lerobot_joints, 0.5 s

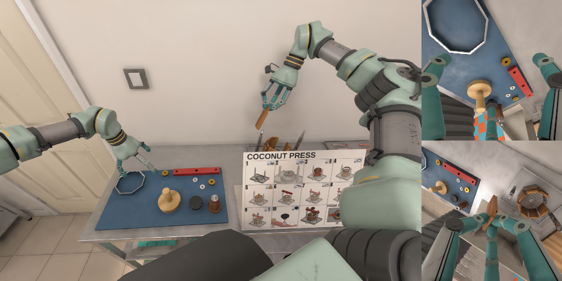R joints 112 61 -100 63 -110 126 -103, 508 -469 329, 1 33 -94, -44 -85 -30, 3, tips 0 -14 146, 5 4 146, -7 5 145. L joints 94 18 -108 71 -93 78 0, 593 53 139, -1 -23 -97, 90 -43 9, 139, tips 0 78 146, 67 -39 147, -67 -39 146. Torso joints 443. Base. Head -24 41. Camera 104 -36 636, 68 -31 -66, -41 -91 0
{"right_j1.pos": 112.4, "right_j2.pos": 61.0, "right_j3.pos": -100.4, "right_j4.pos": 62.9, "right_j5.pos": -109.9, "right_j6.pos": 126.5, "right_j7.pos": -102.8, "right_grip.pos": 2, "right_thumb_x.pos": 0.0, "right_thumb_y.pos": -13.7, "right_thumb_z.pos": 146.2, "right_index_x.pos": 4.9, "right_index_y.pos": 4.4, "right_index_z.pos": 145.8, "right_middle_x.pos": -6.7, "right_middle_y.pos": 4.7, "right_middle_z.pos": 145.1, "left_j1.pos": 94.3, "left_j2.pos": 17.8, "left_j3.pos": -107.9, "left_j4.pos": 70.8, "left_j5.pos": -93.0, "left_j6.pos": 77.6, "left_j7.pos": 0.1, "left_grip.pos": 98, "left_thumb_x.pos": 0.0, "left_thumb_y.pos": 78.2, "left_thumb_z.pos": 146.2, "left_index_x.pos": 66.9, "left_index_y.pos": -38.7, "left_index_z.pos": 146.8, "left_middle_x.pos": -67.0, "left_middle_y.pos": -38.9, "left_middle_z.pos": 146.5, "t1.pos": 442.8, "forward.pos": 0.0, "left.pos": 0.0, "turn_left.pos": 0.0, "pan.pos": -24.1, "tilt.pos": 41.4}

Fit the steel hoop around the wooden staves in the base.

{"right_j1.pos": 113.1, "right_j2.pos": 60.5, "right_j3.pos": -112.9, "right_j4.pos": 47.4, "right_j5.pos": -116.4, "right_j6.pos": 119.4, "right_j7.pos": -159.4, "right_grip.pos": 0, "right_thumb_x.pos": 0.0, "right_thumb_y.pos": -4.1, "right_thumb_z.pos": 141.1, "right_index_x.pos": -5.3, "right_index_y.pos": -3.1, "right_index_z.pos": 138.3, "right_middle_x.pos": 2.7, "right_middle_y.pos": -1.6, "right_middle_z.pos": 139.5, "left_j1.pos": 90.4, "left_j2.pos": 15.0, "left_j3.pos": -116.8, "left_j4.pos": 59.6, "left_j5.pos": -98.3, "left_j6.pos": 79.2, "left_j7.pos": -16.7, "left_grip.pos": 98, "left_thumb_x.pos": 0.0, "left_thumb_y.pos": 77.5, "left_thumb_z.pos": 146.3, "left_index_x.pos": 68.0, "left_index_y.pos": -39.1, "left_index_z.pos": 146.5, "left_middle_x.pos": -67.1, "left_middle_y.pos": -39.5, "left_middle_z.pos": 146.2, "t1.pos": 442.7, "forward.pos": 0.0, "left.pos": 0.2, "turn_left.pos": 0.0, "pan.pos": -24.0, "tilt.pos": 41.4}
